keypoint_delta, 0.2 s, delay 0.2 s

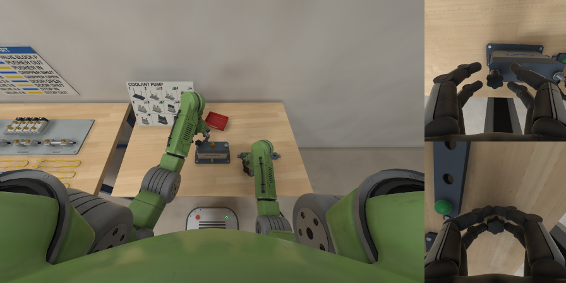R 219 806 281, 0 100 0, 35 0 -94, 0, tips 18 -10 141, 18 3 139, -18 23 146, -18 -23 146. L -75 642 391, 0 100 -1, 100 0 1, 46, tips 18 31 147, 18 -31 146, -18 -31 146, -18 31 146. Base. Head 0 60. Camera 842, 0 87 50, 100 0 0

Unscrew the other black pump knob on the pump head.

R500503500t500501500i500498500m500477491r500523491 L500512499496500501505500501t500499500i500499500m500500501r500500501 B500500500 E500500
